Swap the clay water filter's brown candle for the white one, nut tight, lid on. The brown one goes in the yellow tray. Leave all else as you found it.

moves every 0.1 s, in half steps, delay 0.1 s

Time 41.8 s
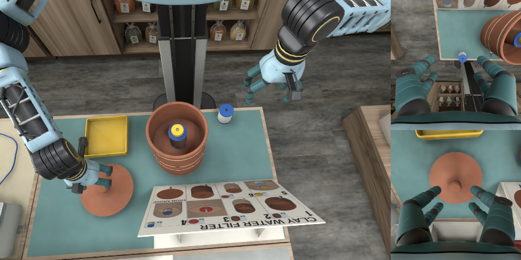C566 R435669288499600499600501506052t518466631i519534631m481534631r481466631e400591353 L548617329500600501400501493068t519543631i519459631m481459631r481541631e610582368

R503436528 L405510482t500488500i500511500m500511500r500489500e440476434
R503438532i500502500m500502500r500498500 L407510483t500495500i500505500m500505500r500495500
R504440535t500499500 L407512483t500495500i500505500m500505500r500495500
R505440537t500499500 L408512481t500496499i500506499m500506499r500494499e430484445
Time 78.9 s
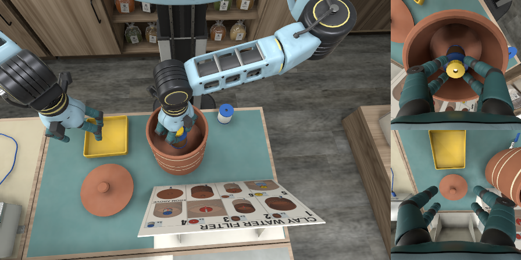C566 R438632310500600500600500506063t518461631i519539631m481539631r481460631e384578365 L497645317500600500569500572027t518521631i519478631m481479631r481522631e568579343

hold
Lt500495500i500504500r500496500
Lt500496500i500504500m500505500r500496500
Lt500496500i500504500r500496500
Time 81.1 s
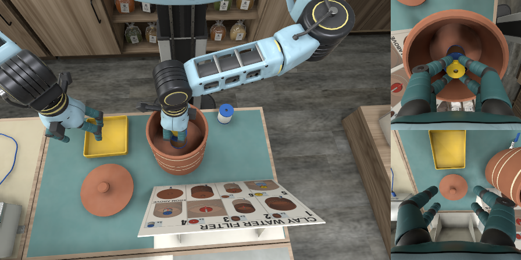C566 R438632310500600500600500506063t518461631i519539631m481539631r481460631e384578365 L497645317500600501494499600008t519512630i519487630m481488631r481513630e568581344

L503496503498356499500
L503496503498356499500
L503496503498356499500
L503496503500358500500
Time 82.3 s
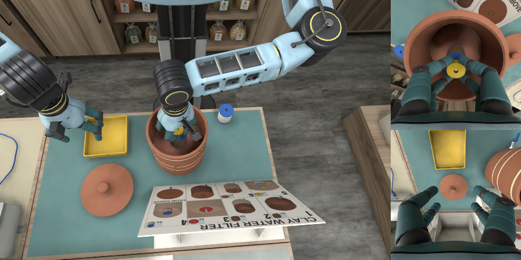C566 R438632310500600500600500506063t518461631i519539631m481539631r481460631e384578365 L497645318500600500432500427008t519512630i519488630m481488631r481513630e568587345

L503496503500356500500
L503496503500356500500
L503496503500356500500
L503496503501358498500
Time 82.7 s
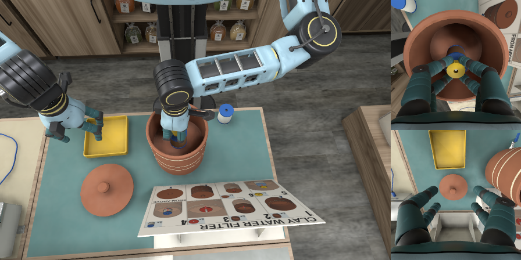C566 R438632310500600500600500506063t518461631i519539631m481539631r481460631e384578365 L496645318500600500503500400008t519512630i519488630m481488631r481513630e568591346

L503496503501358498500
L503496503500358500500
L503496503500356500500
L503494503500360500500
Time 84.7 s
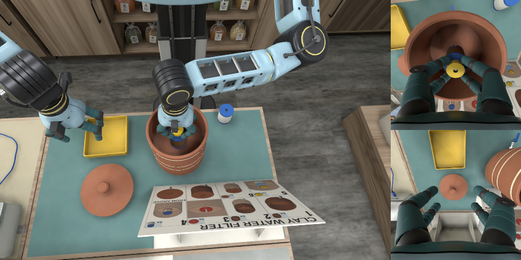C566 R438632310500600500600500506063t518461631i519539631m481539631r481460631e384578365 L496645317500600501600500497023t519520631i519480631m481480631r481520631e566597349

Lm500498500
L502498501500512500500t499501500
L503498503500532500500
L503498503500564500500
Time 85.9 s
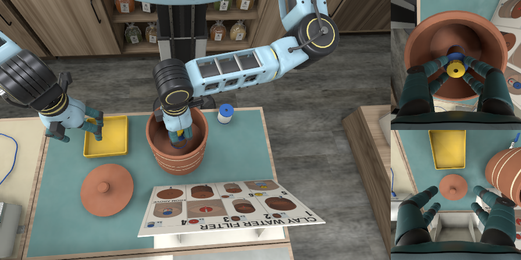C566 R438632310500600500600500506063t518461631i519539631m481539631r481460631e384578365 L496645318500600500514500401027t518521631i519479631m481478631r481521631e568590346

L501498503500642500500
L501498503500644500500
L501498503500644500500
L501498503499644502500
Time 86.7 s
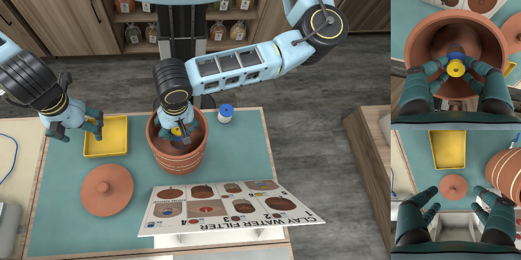C566 R438632310500600500600500506063t518461631i519539631m481539631r481460631e384578365 L497645318500600500401500485027t518522631i519479631m481478631r481521631e568584345

L501498503500642500500
L501500503500642500500
L503498503500644500500
L504498502500644500500
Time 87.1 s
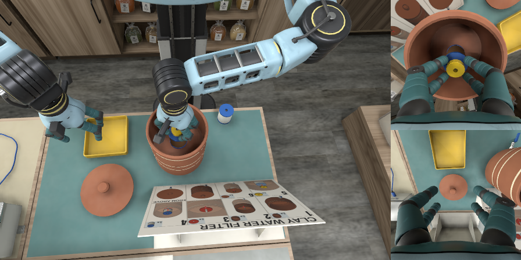C566 R438632310500600500600500506063t518461631i519539631m481539631r481460631e384578365 L496645317500600500419500559027t518522631i519479631m481478631r481521631e568582344

L503498503502644501500
L501500503502642501500
L502500501502642501500
L502500501499642502500
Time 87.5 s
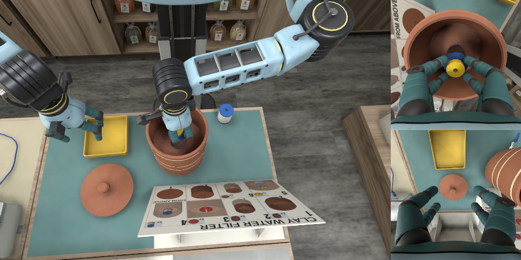C566 R438632310500600500600500506063t518461631i519539631m481539631r481460631e384578365 L496645317500600500484500599027t518522631i519479631m481478631r481521631e568580344

L503498503499642502500
L503498503499630502500
L503498503500610500500
L504498502500580500500
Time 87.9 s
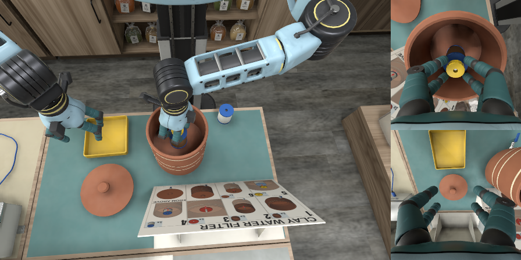C566 R438632310500600500600500506063t518461631i519539631m481539631r481460631e384578365 L496645317500600500553500585027t518522631i519479631m481478631r481521631e568579344

hold
L501500503500522500500
L501500503
Lt500496500i500505500m500505500r500496500
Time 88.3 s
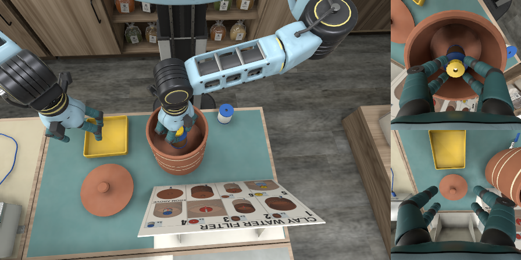C566 R438632310500600500600500506063t518461631i519539631m481539631r481460631e384578365 L496645317500600500569500572027t518522631i519479631m481478631r481521631e568578343

hold
Lt500496500m500505500r500496500
Lt500496500i500505500m500505500r500496500
Lt500496500m500505500r500496500
Lt500496500i500505500m500505500r500496500
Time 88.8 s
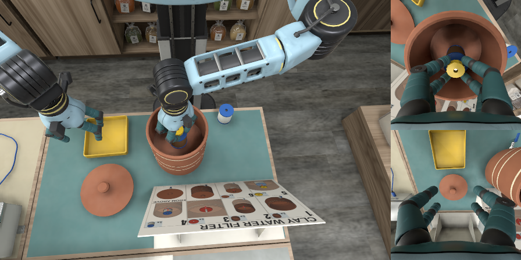C566 R438632310500600500600500506063t518461631i519539631m481539631r481460631e384578365 L496645317500600500569500572014t518515631i519485631m481485632r481516631e568579343

Lt501500500i500500501m500500499r500498500
Lt500497499i500506498m500507497r500495498
Lt500493497i500512495m500513495r500489496
Lt500490496i500516493m500517493r500484494
L503498503r500486494
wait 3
L503498503500478500500
L503496503500452500500
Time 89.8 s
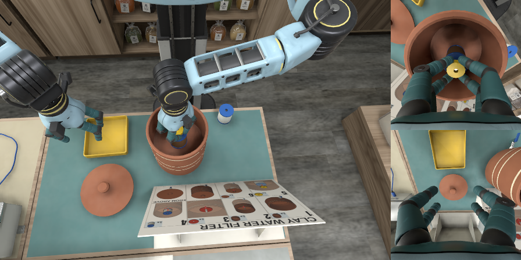C566 R438632310500600500600500506063t518461631i519539631m481539631r481460631e384578365 L496645317500600500569500572007t519511630i519489630m481488630r481512630e568579343

L503496503500418500500
L503496503500390500500
L503496503500370500500
L503496503500362500500t499492497i500514493m500516493r500486494
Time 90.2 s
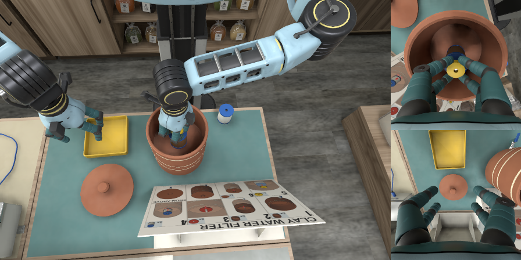C566 R438632310500600500600500506063t518461631i519539631m481539631r481460631e384578365 L496645317500600500532500595007t519511630i519489630m481488630r481512630e568579344

L503496503500358500500e501514503
L503496503500358500500
L503496503500356500500
L503496503498356499500
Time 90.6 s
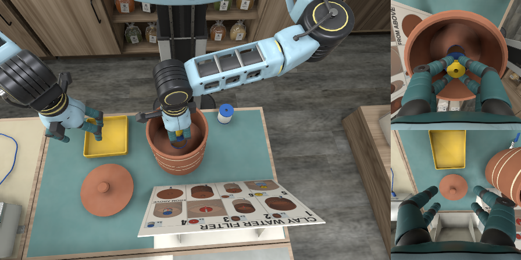C566 R438632310500600500600500506063t518461631i519539631m481539631r481460631e384578365 L497645317500600501457499590006t519511630i519489630m481489630r481512630e568581344

L502496505498356499500
L502496505498358499500
L503496503500358500500
L503494503500358500500
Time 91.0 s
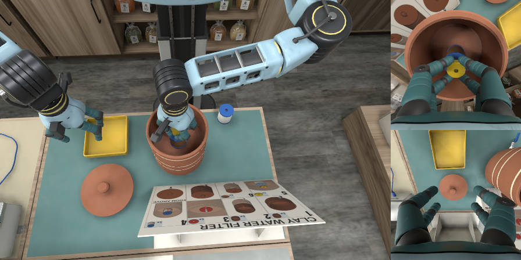C566 R438632310500600500600500506063t518461631i519539631m481539631r481460631e384578365 L497645317500600500406500534006t519511630i519489630m481489630r481512630e568583344

L503494503500356500500
L501494503500356500500
L501496503500356500500e496520505
L501496503498358499500
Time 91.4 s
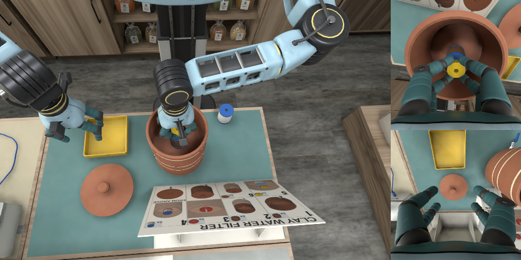C566 R438632310500600500600500506063t518461631i519539631m481539631r481460631e384578365 L497645317500600501409500458006t519511630i519489630m481489630r481512630e568585345

L501496503498358499500
L501494503500358500500
L503494503500356500500
L503494503500356500500
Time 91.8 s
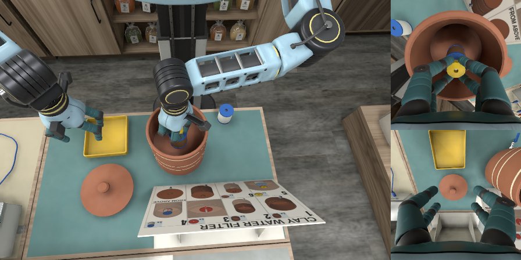C566 R438632310500600500600500506063t518461631i519539631m481539631r481460631e384578365 L496645318500600500465500406006t519511630i519489630m481489630r481512630e568589346

L503494503501356498500
L503494503501358498500
L503494503500358500500
L503494503500358500500
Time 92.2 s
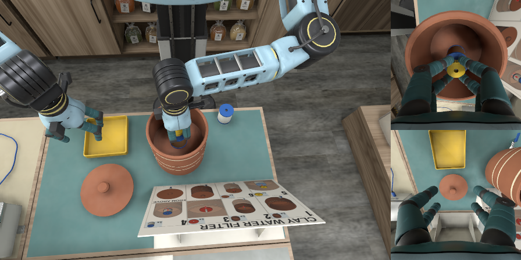C566 R438632310500600500600500506063t518461631i519539631m481539631r481460631e384578365 L496645318500600500541500409006t519511630i519489630m481489630r481512630e568591347

L503494503500356500500
L504494502500360500500i500513495
L503494503500378500500
L503494503500404500500
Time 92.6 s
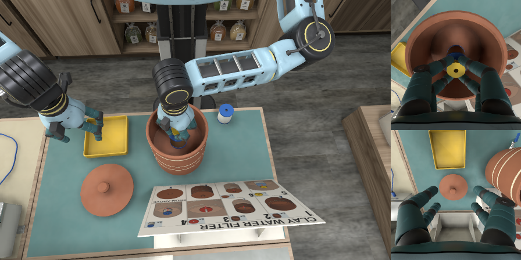C566 R438632310500600500600500506063t518461631i519539631m481539631r481460631e384578365 L496644317500600500593500463006t519511630i519489630m481488630r481512630e567595348

L503494503500438500500
hold
hold
hold
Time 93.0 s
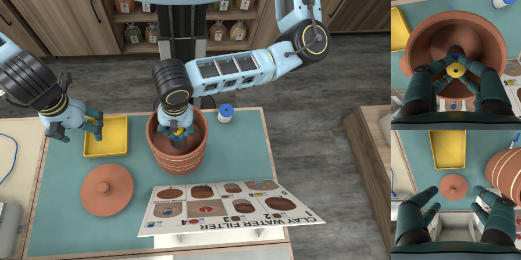C566 R438632310500600500600500506063t518461631i519539631m481539631r481460631e384578365 L496644317500600500600500496006t519511630i519489631m481488630r481512630e567596348

hold
hold
hold
L503498503
hold
hold
hold
L503498503
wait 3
Lt500494498i500510496m500511496r500490496
Lt500498499i500503499m500503499r500497499
Lt500501500i500499500m500499500r500501500
Lt500503500i500497500m500497500r500503500
Lt500505500i500494500m500495500r500505500
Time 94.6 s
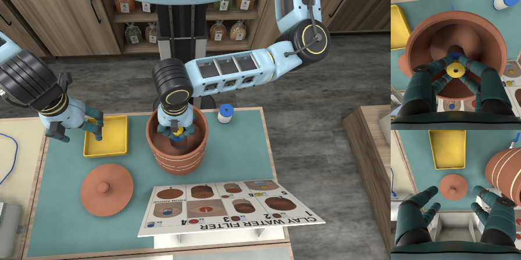C566 R438632310500600500600500506063t518461631i519539631m481539631r481460631e384578365 L496644317500600500600500497010t519513630i519487631m481486631r481514630e567596348

Lt499509500i500491499m500492499r500508500
Lt499508501i500490500m500491500r500509501
Lt500504501i500495500m500494500r500505501
L502498501500504500500i500499500m500498500r500501500
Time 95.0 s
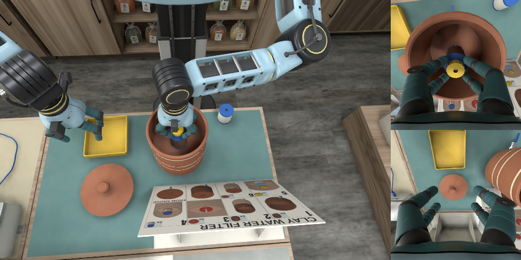C566 R438632310500600500600500506063t518461631i519539631m481539631r481460631e384578365 L496644318500600500600500497028t518522631i519478631m481478631r481522631e567596348

L502498501500524500500m500501500
L502496501500548500500r500499500
L503496503500584500500
L503496503500612500500
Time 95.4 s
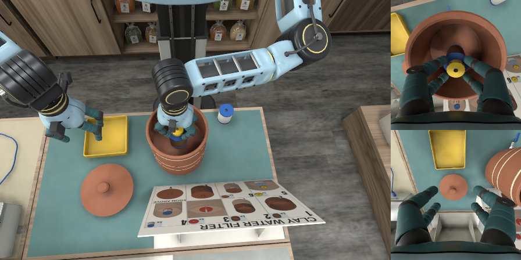C566 R438632310500600500600500506063t518461631i519539631m481539631r481460631e384578365 L496644317500600500597500476028t519522631i519478631m481478631r481522631e567595348

L503496503499630502500
L502498501499638502500
L504498502500642500500
L504498502500642500500
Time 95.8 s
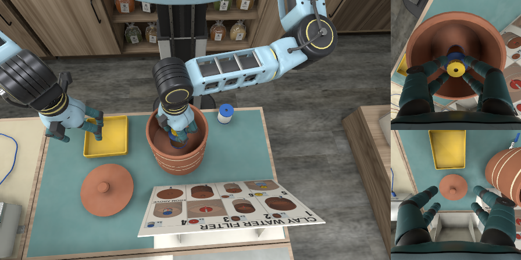C566 R438632310500600500600500506063t518461631i519539631m481539631r481460631e384578365 L496644317500600500557500418027t519522631i519478631m481479631r481521631e568591346

L503498503500642500500
L501498503500642500500
L501498503500644500500
L501500503500644500500
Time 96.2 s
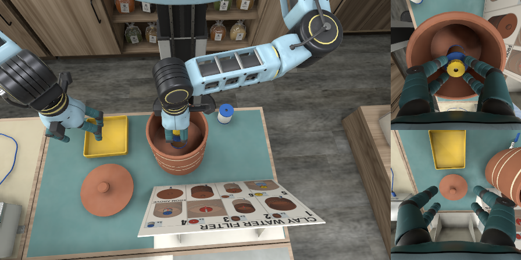C566 R438632310500600500600500506063t518461631i519539631m481539631r481460631e384578365 L496644318500600500483500402027t519522631i519478631m481479631r481521631e568588345

L503498503499644502500
L503500503499642502500
L503498503499642502500
L503498503500642500500
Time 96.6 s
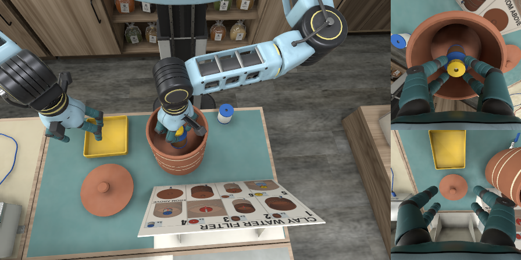C566 R438632310500600500600500506063t518461631i519539631m481539631r481460631e384578365 L497644318500600500418500442027t519522631i519478631m481479631r481521631e568585345

L501498503500642500500
L502498501500642500500
L502498501500642500500
L504500502500644500500
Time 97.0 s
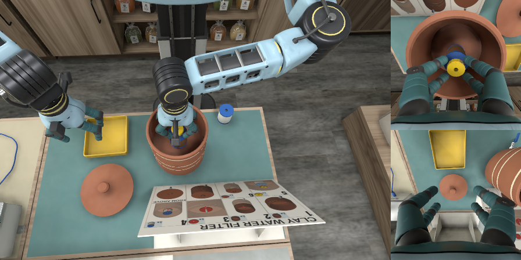C566 R438632310500600500600500506063t518461631i519539631m481539631r481460631e384578365 L497644318500600500401500516027t519522631i519478631m481479631r481521631e568583344

L503498503500644500500
L503498503500642500500
L501498503502642501500
L501498503502642501500
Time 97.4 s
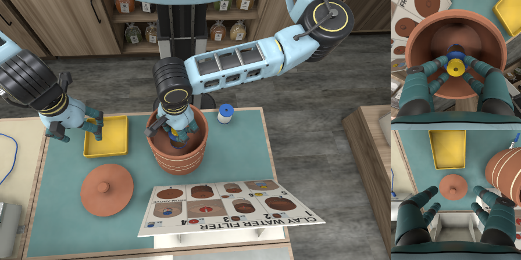C566 R438632310500600500600500506063t518461631i519539631m481539631r481460631e384578365 L497644318500600500441500581027t519522631i519478631m481479631r481521631e568581344

L502498501502642501500
L503500503499642502500
L503500503499644502500
L503500503499638502500
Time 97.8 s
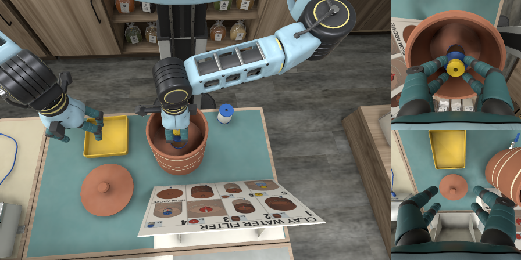C566 R438632310500600500600500506063t518461631i519539631m481539631r481460631e384578365 L497644317500600500515500599027t519522631i519478631m481479631r481521631e568579344

L502498501500620500500
L502498501500594500500
L501498503500558500500
L501500503500530500500
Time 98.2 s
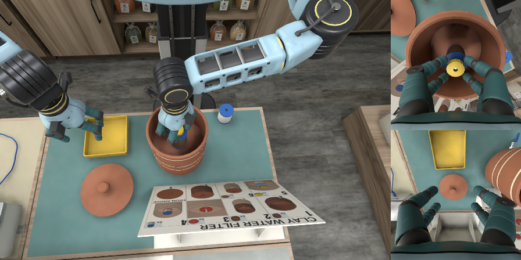C566 R438632310500600500600500506063t518461631i519539631m481539631r481460631e384578365 L496644317500600500566500575027t519522631i519478631m481479631r481521631e568578343

hold
Lt500495500i500504500m500504500r500495500
hold
Lt500495500i500504500m500504500r500495500
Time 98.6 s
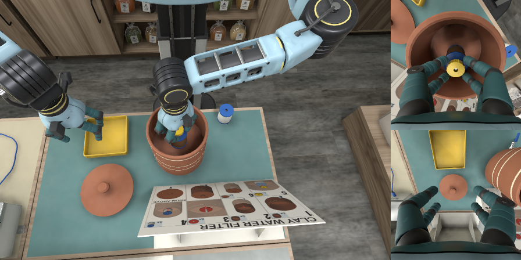C566 R438632310500600500600500506063t518461631i519539631m481539631r481460631e384578365 L496644317500600500569500572021t519518631i519481631m481481631r481518631e568578343

Lt500495500i500504500m500504500r500495500
Lt500495500i500504500m500504500r500495500
L503498503t500495500i500504500m500504500r500495500
Lt499500500i500504501m500499501r500499500
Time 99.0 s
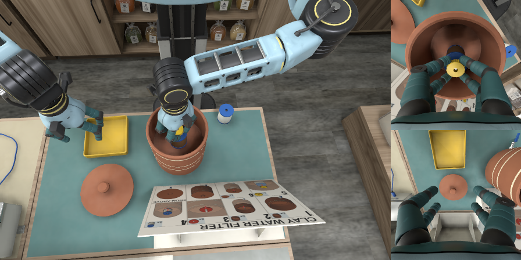C566 R438632310500600500600500506063t518461631i519539631m481539631r481460631e384578365 L496644317500600500569500572012t519513632i519485631m481484631r481514632e568578343

Li500502500m500499500
Lt500495498i500505498m500507498r500493497
Lt500490496i500511495m500514495r500486494
Lm500512496r500487495
hold
Lm500512495
Li500510496r500488495
Lt500492497
Lm500512495
Li500511496r500487495
Li500511495
Lt499492497m500513495r500486494
L502498501500494500500i500512495
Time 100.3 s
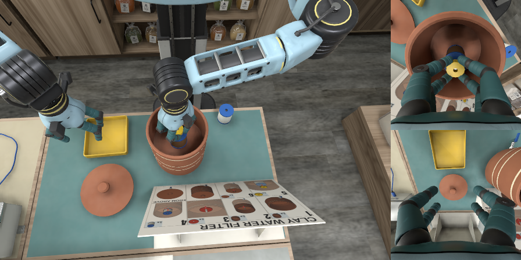C566 R438632310500600500600500506063t518461631i519539631m481539631r481460631e384578365 L496644317500600500569500572007t519510630i519487630m481486631r481512631e568578343

L502498501500476500500
L502498501500450500500t499492496m500514494r500485493
L504498502500416500500i500512494
L504496502500388500500
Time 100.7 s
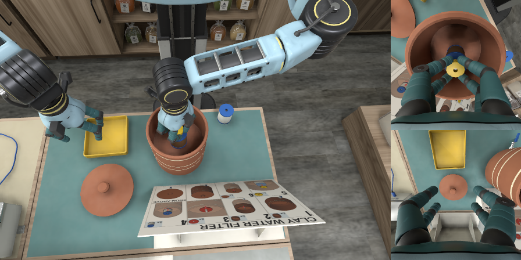C566 R438632310500600500600500506063t518461631i519539631m481539631r481460631e384578365 L496644317500600500552500585006t519510630i519488630m481486631r481512631e568578343

L504496502500370500500t500491496i500513494m500515493r500485493
L504496502500362500500
L503496503500358500500
L503498503500358500500
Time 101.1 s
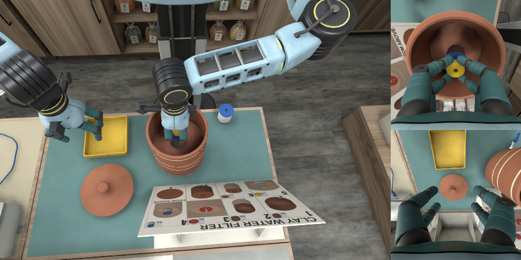C566 R438632310500600500600500506063t518461631i519539631m481539631r481460631e384578365 L497644317500600501482499598004t520508629i519488630m481487630r481512631e568579344

L501500503498358499500
L501500503498358499500e497520503
L501498503498356499500
L503498503500356500500
